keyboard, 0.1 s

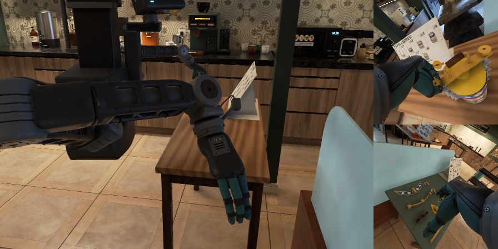R 96 385 546, 14 99 5, 27 1 -96, 96, tips 15 -12 123, 21 106 124, 4 106 125, -13 107 122. L 75 465 1739, 0 100 1, -96 0 -28, 17, tips 20 -32 124, 24 -63 125, 6 -64 125, -10 -42 56. Base. Camera 1438, 0 38 93, 100 0 0

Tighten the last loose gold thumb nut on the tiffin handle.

L> a1 e3 x15
